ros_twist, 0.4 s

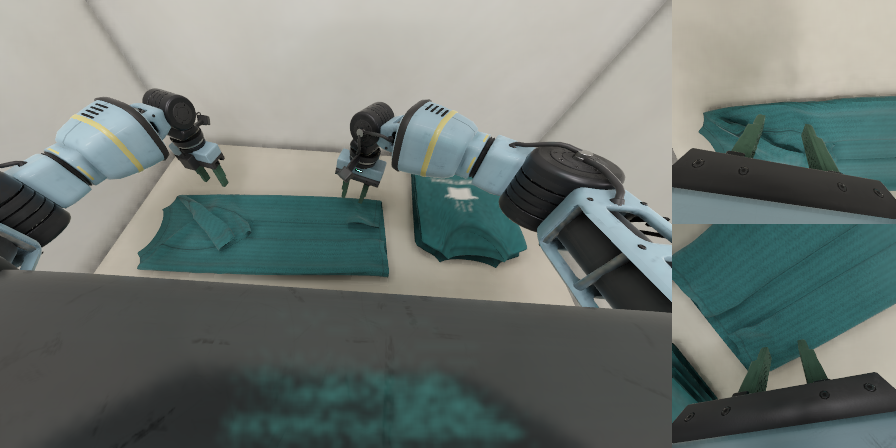R 541 -16 890, -8 12 -99, 27 96 10, 38. L 573 387 891, -1 0 -100, -25 -97 0, 52. Base. Camera 141 5 1373, 53 4 -85, 7 -100 0

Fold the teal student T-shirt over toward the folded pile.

right_twist: {linear: {x: -0.052, y: 0.091, z: -0.006}, angular: {x: 0.22, y: 0.16, z: -0.53}}
right_gripper: {position: 0.038}
left_twist: {linear: {x: -0.013, y: 0.047, z: -0.006}, angular: {x: 0.00, y: 0.00, z: -0.47}}
left_gripper: {position: 0.049}
cmd_vel: {linear: {x: 0.000, y: 0.000}, angular: {z: 0.000}}
